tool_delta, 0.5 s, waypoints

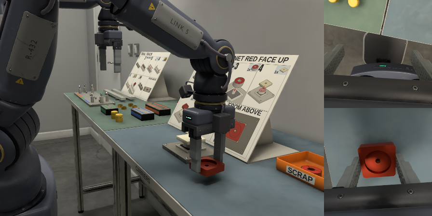R 99 235 566, 0 100 0, 81 0 58, 56. L -177 59 963, 0 100 0, 55 0 -84, 110. Camera 275, 0 20 98, 100 -1 0

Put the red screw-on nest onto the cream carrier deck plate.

R511507464500500469494 L500500500500500500500
